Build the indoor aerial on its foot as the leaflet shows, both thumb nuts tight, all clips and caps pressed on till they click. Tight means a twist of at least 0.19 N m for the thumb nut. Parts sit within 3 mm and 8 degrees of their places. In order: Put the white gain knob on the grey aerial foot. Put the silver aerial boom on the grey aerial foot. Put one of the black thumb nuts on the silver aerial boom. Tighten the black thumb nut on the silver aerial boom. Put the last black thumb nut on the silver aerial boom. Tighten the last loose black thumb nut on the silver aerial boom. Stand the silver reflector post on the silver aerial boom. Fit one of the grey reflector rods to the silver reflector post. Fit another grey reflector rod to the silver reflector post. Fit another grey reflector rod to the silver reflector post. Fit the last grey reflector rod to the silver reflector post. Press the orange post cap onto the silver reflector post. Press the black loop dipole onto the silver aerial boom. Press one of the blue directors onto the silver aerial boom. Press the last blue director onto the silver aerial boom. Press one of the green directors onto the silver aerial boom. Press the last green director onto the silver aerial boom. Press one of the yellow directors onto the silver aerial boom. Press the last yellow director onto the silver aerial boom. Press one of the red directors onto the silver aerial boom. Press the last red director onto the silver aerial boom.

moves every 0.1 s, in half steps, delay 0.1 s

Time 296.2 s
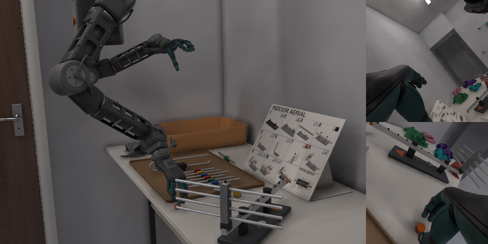C512 R488648606500600500558500418028t515525624i524568625m507569625r490540566e412541591 L495538744542571443458571557096t515512623i521394624m504394625r487393622e384551783

hold
hold
R500500500
Rt500503500i499496500m499495500
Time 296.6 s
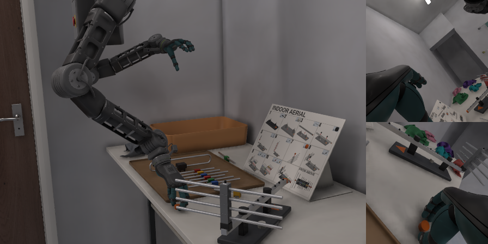C512 R488649606500600500558500418028t515525624i524568625m507569625r490540566e412542591 L495538744542571443458571557096t515512623i521394624m504394625r487393622e384551783

hold
Ri500496500m500495500
Rt500503500i500496500m500496500
Ri500496500m500496500
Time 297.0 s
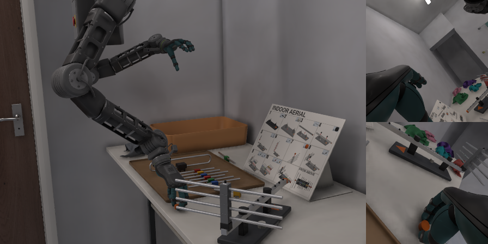C512 R488649606500600500558500418020t515529624i524563625m506563625r490540566e412542591 L495538744542571443458571557096t515512623i521394624m504394625r487393622e384551783

Rt500503500i500495500m500495500
Rt500503500i500495500m500495500
Rt500499500i500499500m500499500
Rt501507498i499498499m500498498r500500499
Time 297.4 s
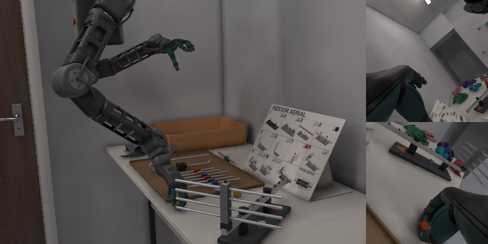C512 R488649606500600500558500418016t515529624i524560626m506559626r490540566e412542591 L495538744542571443458571557096t515512623i521394624m504394625r487393622e384551783

Rt502515496i499495498m500495497r500500497
R500498500t502520494i499492497m499492496
R500480500i499491496r500500497
R502456498i498490496m500490496r500500497e490478479
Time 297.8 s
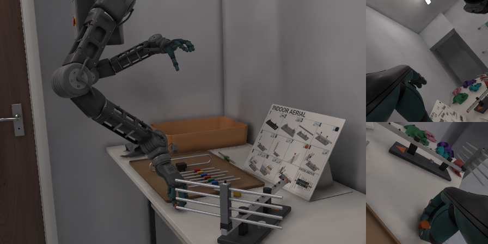C512 R488647606500600500558500418012t516532624i524560625m505559625r490540563e411541591 L495537744542571443458571557096t515512623i521394624m504394625r487393622e384551783

R505430486500504500500e487466465
R513410471500508498500t501518494i498490497r500500497e486456458
R521398448500514500500e486450455
R529394424500518500500m499491496r500501497e492450453
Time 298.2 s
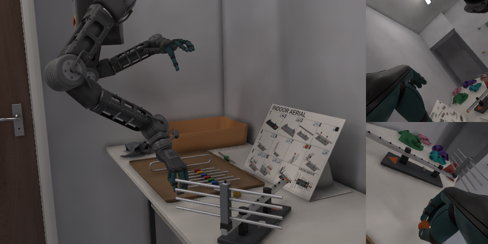C512 R490630600501600500553500415013t515532624i524559625m507559625r490540559e409533582 L495537744542571443458571557096t515512623i521394624m504394625r487393622e384551783

R537400407500522500500e498454456
R540410399500522500500e506458462
R544420394500524500500r500501499e511466469
R547426388500526500500e514480477
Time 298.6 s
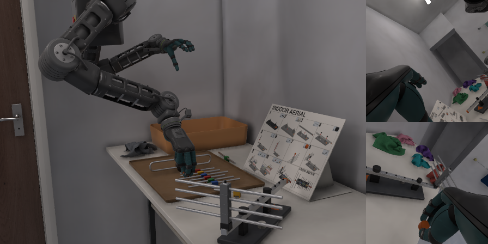C512 R498610579501600501539500408012t515532624i524559625m506559625r490541557e409523574 L495537744542571443458571557096t515512623i521394624m504394625r487393622e384551783

R547432382498526500500e510506499
R545438380498526502500r500501499
R545448380500526502500
R550452374498528500500e552504477
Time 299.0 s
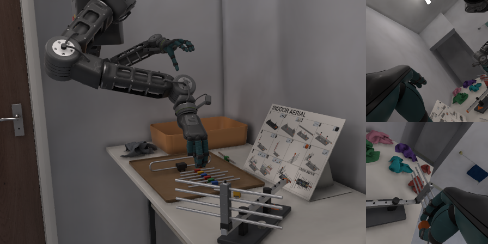C512 R508597554500600501520501402012t515532624i524559625m506559625r490543556e414525572 L495537744542571443458571557096t515512623i521394624m504394625r487393622e384551783

R550462370498530500500e565504474
R548476374498530500500e573502475
R540500397500524500500e566504482
R527520428498518500500e553506491
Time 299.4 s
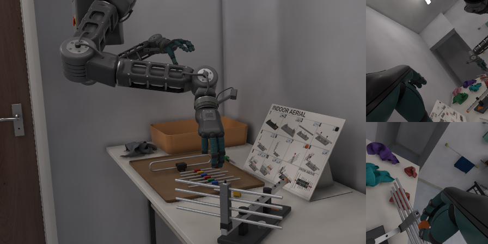C512 R518593527500600502498502400012t515532624i524559625m506559625r490543556e428525567 L495538744542571443458571557096t515512623i521394624m504394625r487393622e384551783

R511522465
R503510488
hold
hold
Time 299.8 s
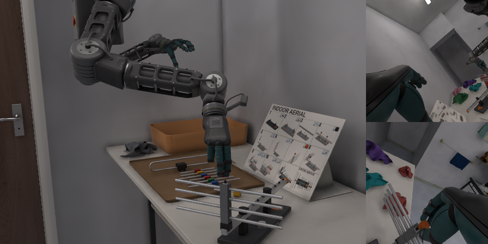C512 R519595524500600501496501400012t515532624i524559625m506559625r490543556e432526567 L495538744542571443458571557096t515512623i521394624m504394625r487393622e384551783

R500500502
hold
hold
R500502502
hold
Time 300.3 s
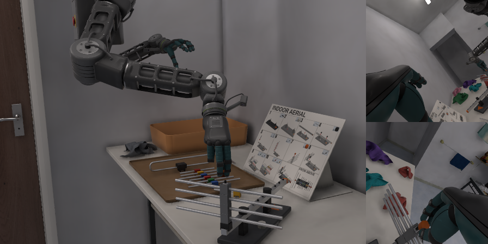C512 R519595524500600500496500400012t515532624i524559625m506559625r490543556e432526567 L495538744542571443458571557096t515512623i521394624m504394625r487393622e384551783

hold
hold
R504502498
R508506497502500500500
R508510497
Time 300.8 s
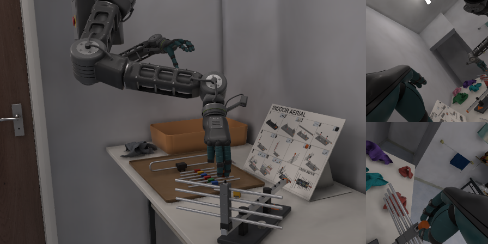C512 R520596524500600501496501400012t515532624i524559625m506559625r490543556e433526567 L495538744542571443458571557096t515512623i521394624m504394625r487393622e384551783

R504510500
R500510500
R500510500
R500508500
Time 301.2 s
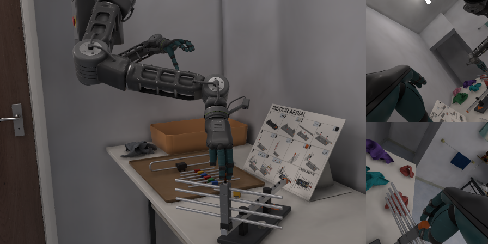C512 R520598524500600501496501400012t515532624i524559625m506559625r490543556e434527567 L495538744542571443458571557096t515512623i521394624m504394625r487393622e384551783

R500506500
hold
hold
hold
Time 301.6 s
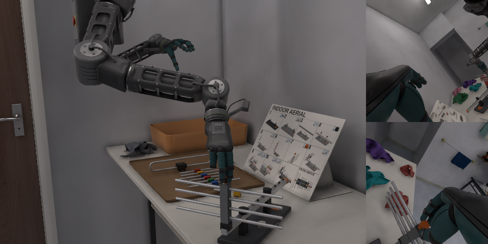C512 R521599524500600501496501400012t515532624i524559625m506559625r490543556e434527568 L495538744542571443458571557096t515512623i521394624m504394625r487393622e384551783

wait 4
R500504498
R500510498
R500512498
R498512500
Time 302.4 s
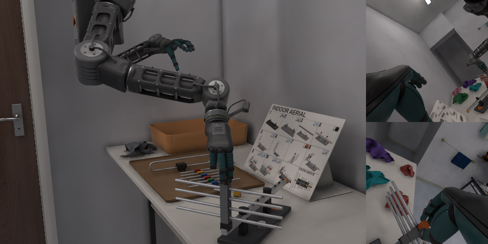C512 R521600524500600501496501400012t515531624i524558625m506558625r490543556e434528568 L495537744542571443458571557096t515512623i521394624m504394625r487393622e384551783

R498512500
Rt503520493i498493497m500493497
hold
hold
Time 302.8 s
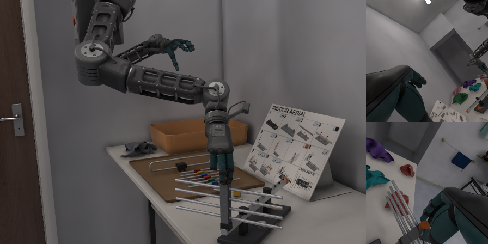C512 R521600524500600501496501400013t515530624i523558624m506558624r490543556e434528568 L495538744542571443458571557096t515512623i521394624m504394625r487393622e384551783

R498504500t501510497i499496499m500497499
R498496502t499500500i500499500m499500500
R497478506t500498500i500502500m500502500
R497460516500496500500t500496500i500503500m500504500
R494458546500474498500t500496500i500503499m500504499e454478494
